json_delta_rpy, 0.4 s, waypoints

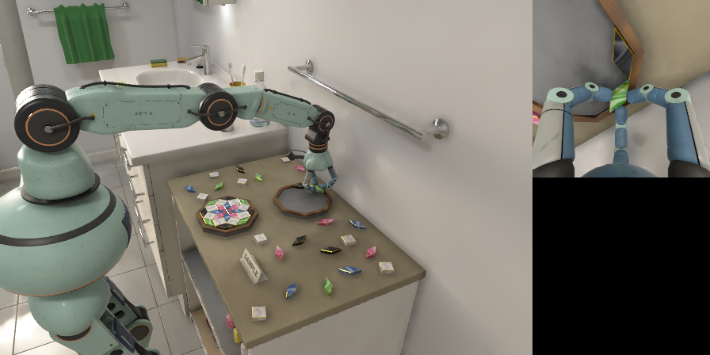R 712 34 22, 5 1 -100, 94 33 5, 21, tips 0 -22 133, 14 8 132, -15 8 132. Base. Camera 73 -918 732, 37 78 -51, 90 -43 -1

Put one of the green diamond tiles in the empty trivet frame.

{"arm": {"position": {"x": 0.6, "y": 0.1, "z": 4.9}, "rotation": {"roll": 0.0, "pitch": -0.1, "yaw": 0.0}, "grip": 0.22, "thumb": {"thumb_x": 0.0, "thumb_y": -5.5, "thumb_z": -0.5}, "index": {"index_x": 5.1, "index_y": 3.1, "index_z": 0.0}, "middle": {"middle_x": -5.1, "middle_y": 3.2, "middle_z": 0.0}}, "base": {"forward": 0.1, "left": 0.4, "turn_left": 0.0}}
